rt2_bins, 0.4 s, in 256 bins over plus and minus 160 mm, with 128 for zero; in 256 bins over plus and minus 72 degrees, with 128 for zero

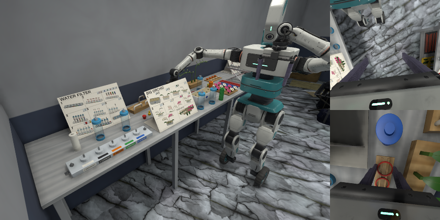R 447 -558 829, 0 0 -100, 0 -100 0, 58. L 406 170 1186, 0 0 -100, 0 100 0, 128. Base. Camera 1441 489 1516, -57 -67 -48, -76 65 -2

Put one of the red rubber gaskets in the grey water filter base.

0 127 129 175 128 128 128 146 128 128 128 128 128 128 0 128 128 128
